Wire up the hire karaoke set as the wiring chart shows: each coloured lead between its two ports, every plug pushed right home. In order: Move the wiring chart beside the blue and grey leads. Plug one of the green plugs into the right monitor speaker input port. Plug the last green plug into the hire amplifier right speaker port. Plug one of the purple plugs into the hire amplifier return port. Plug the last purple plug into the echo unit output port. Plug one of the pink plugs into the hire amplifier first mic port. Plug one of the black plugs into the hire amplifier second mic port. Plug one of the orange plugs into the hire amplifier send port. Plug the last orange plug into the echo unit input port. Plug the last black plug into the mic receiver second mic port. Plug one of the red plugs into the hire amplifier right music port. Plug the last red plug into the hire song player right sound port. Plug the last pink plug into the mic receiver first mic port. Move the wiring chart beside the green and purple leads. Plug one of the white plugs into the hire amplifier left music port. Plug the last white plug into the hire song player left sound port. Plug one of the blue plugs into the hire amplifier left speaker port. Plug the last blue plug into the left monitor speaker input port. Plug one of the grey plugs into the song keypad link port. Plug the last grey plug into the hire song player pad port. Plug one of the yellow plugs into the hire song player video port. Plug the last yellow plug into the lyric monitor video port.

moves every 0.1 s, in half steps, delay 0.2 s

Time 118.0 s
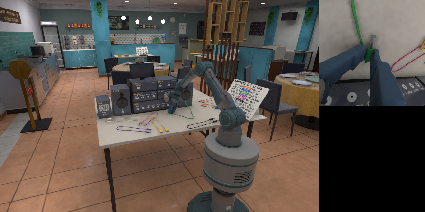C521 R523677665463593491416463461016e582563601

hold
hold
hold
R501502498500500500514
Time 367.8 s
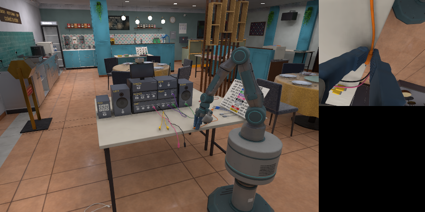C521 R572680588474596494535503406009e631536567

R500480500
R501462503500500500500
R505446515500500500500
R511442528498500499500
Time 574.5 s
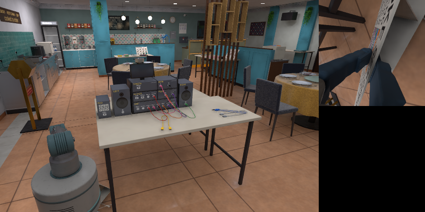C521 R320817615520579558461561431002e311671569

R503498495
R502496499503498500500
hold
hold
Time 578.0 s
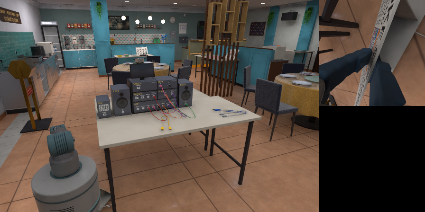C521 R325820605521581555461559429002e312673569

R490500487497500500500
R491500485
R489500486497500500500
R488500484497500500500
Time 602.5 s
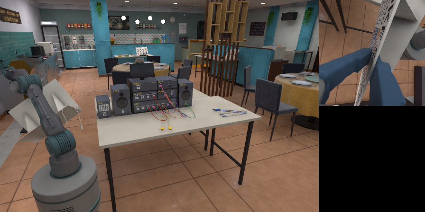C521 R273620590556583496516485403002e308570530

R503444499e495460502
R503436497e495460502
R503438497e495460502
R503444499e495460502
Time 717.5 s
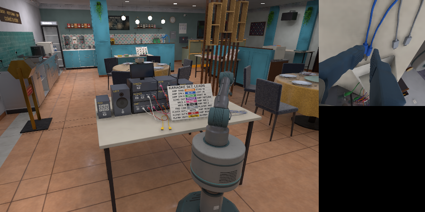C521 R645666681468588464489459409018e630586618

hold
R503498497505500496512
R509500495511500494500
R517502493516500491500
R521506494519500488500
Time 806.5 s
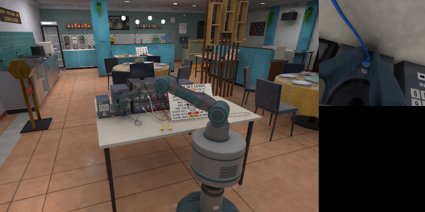C521 R417674650480577561405500469013e508584574

R498498512
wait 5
R499496508
R503496503
R505496497
R506496496
R506496494
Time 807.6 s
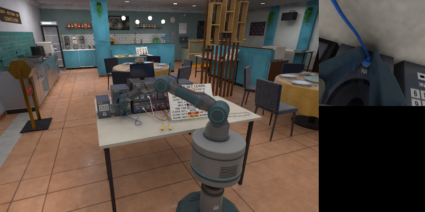C521 R417674650480577561405500469013e508584574

hold
hold
R504496495500502500515
R504496495500502500508
hold
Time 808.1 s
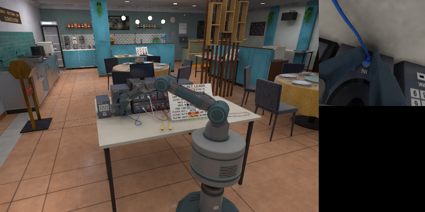C521 R417674650479576561405500468013e509582574

hold
hold
hold
hold
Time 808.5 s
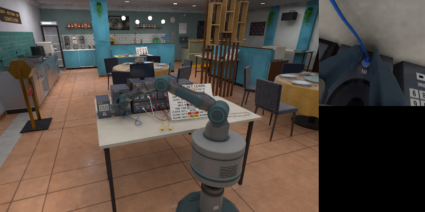C521 R417674649480577561405500469022e508583573

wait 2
R504492493
R506486487
R509476478
R511474472
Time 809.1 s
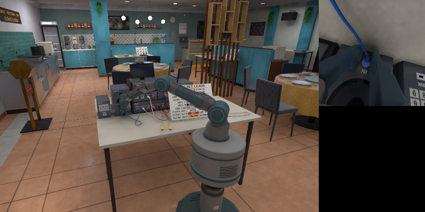C521 R417674649480577561405500469021e508582573

R509480480
hold
R503498499
hold
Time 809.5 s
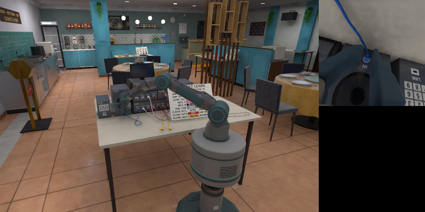C521 R419670644480576561405500469021e510577571

R504494495500500500505
R508484482
R515474467
R525458451498498499497
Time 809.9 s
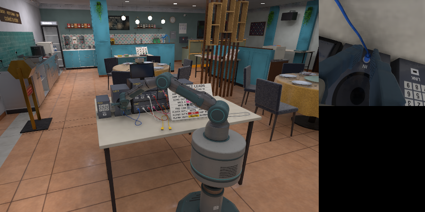C521 R419670644480577561405500469023e510577570

R535448446494498498500
R541436446491496497500
R545434448487494495500
R550432450486494493500
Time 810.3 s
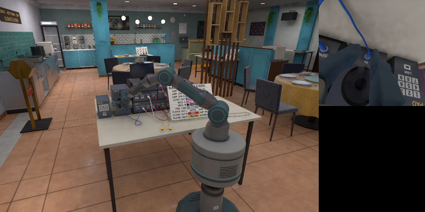C521 R423663636479578560405500468022e514566566

R552434451486494493500
R553436452485496494500
R555438453485496494500
R562444458485494494500
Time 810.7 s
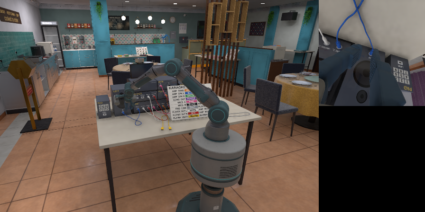C521 R433649625480583552407500463023e525551561

R569452464487492495500
R581464469486492496500
R586472470488494497500
R589478473488494497500
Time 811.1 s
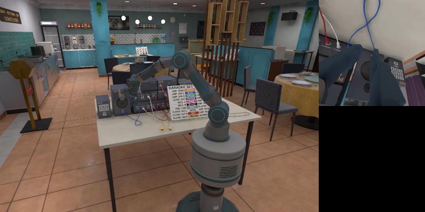C521 R445638617480588543409500459023e537539557

R590480473488494497500
R593478473487492496500
R594476472487492496500
R592478473488492496500
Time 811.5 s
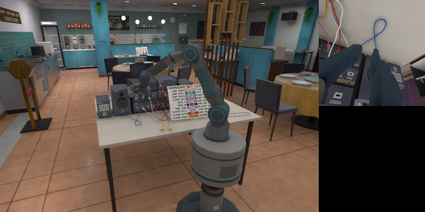C521 R463634611480591535411497455023e552529553

R590482474488494496500
R588484475488494496500
R588484477488492498500
R588482478488492498500
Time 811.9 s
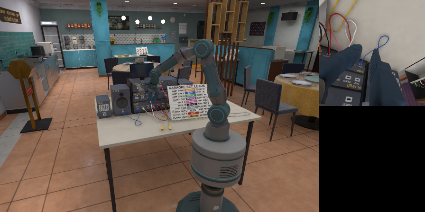C521 R482630605479594526414495450023e568523548

R589484482489492496500
R591486491490490497500
R593488500492488498500
R595490507494486499500
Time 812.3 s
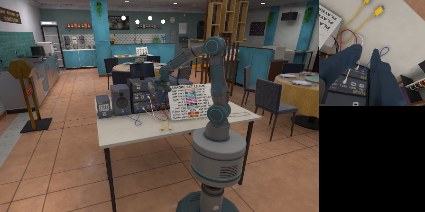C521 R500627601479596517416492446023e582519542

R594494514496484499500
R595498517496484499500
R596498518496484499500
R595496518497484498500
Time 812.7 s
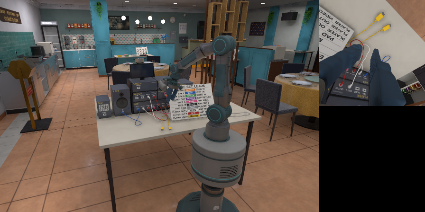C521 R519625602478597511423489438023e592518536

R596492519498484499500
R593492518498484499500
R593492517496482499500
R594496516496482499500
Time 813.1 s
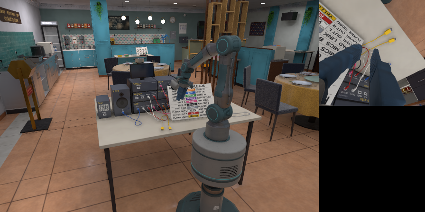C521 R539625606476597505431487429023e596518530

R593496516496484499500
R593496516497484497500
R592494518497482497500
R592500521497480497500
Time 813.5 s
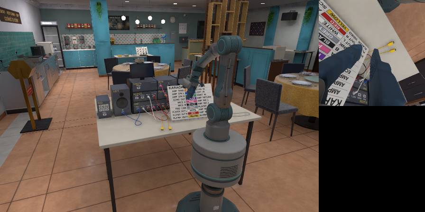C521 R558624610475597499440484422023e596518529

R591506521497480500500
R589508523497478500500
R590508524499476498500
R590510525499474498500
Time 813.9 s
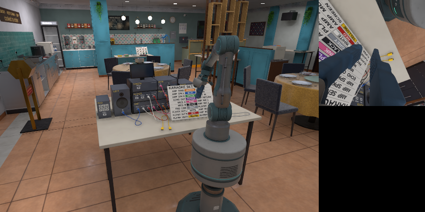C521 R577624614474596494452482414023e594518534

R590512524499474498500
R590512525497474499500
R590512527497474499500
R590514528497474499500
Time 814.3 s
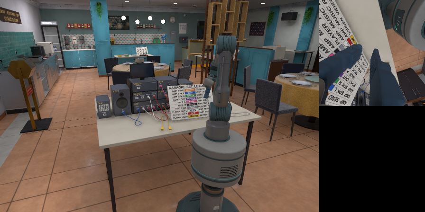C521 R595626619475596488468480407023e597519545

R587514528500474500500
R587514528500474500500
R588516527498476498500
R583522530498476498500
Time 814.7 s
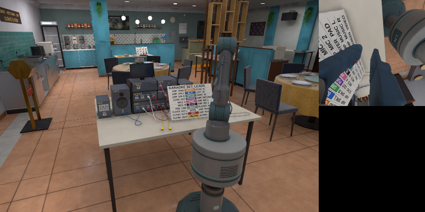C521 R614629625476596482486479403023e603521558

R573532534498478500500
R560546536500480502500
R552558537500484502500
R545566537498486500500
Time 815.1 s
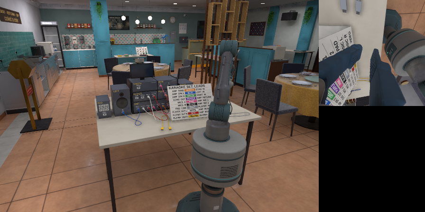C521 R631634631478595477503477403023e611526570

R542572538498486502500
R535576531500488502500
R531574521500490502500
R521568511
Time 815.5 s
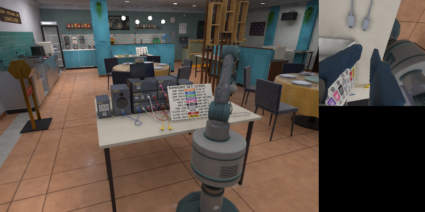C521 R641648640479594473515476404023e619536585

R514560505500496500500
R506534501
R502510500
R500498498502500498500
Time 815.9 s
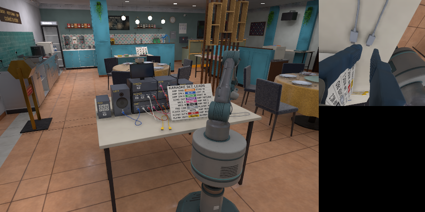C521 R646663643478593471520475405023e625544594

hold
R498498498
R500510496
R503520494
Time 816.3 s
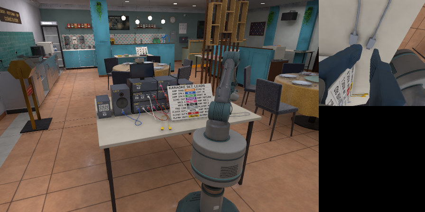C521 R646664643479593471521476405023e626545595

R503518494
hold
hold
hold
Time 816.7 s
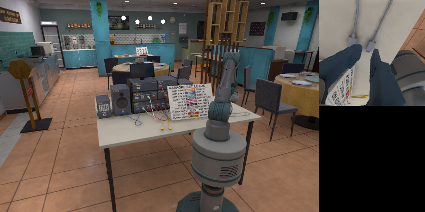C521 R647668643479593471521476405023e627546596

hold
hold
R494498497
hold
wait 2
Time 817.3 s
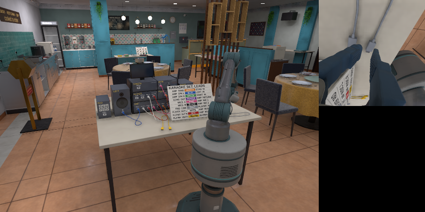C521 R647668643479593471521476405023e627546596

R501500494500504500504
R501506492500510500500
R503512488502514500500
R503516486502516498500
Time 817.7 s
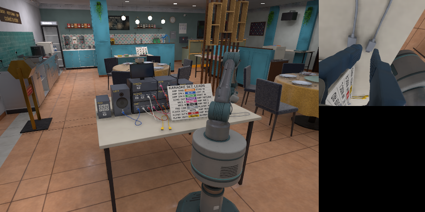C521 R647668642478593472519475405023e627546596

R505518488500516498497
R504518490500512500500
R504518492
R500516492
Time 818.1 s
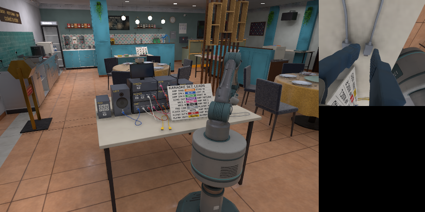C521 R648672640476594475508476403027e629546595

R498512494
R498508496500500500497
R498504496
R498502498
